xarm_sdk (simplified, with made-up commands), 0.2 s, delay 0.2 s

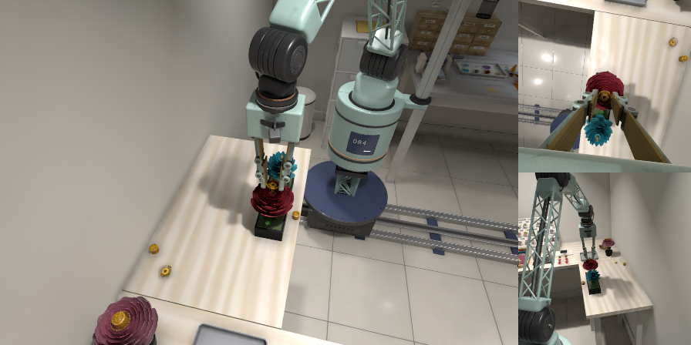R 726 -303 211, 0 0 -100, 2 -100 0, 35. Base. Camera 1278 -208 788, -69 -17 -70, -23 97 0
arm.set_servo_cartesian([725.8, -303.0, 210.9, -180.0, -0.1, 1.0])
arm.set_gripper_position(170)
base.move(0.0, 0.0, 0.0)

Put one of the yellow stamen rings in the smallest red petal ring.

arm.set_servo_cartesian([725.7, -303.0, 207.9, -180.0, -0.1, 0.0])
arm.set_gripper_position(159)
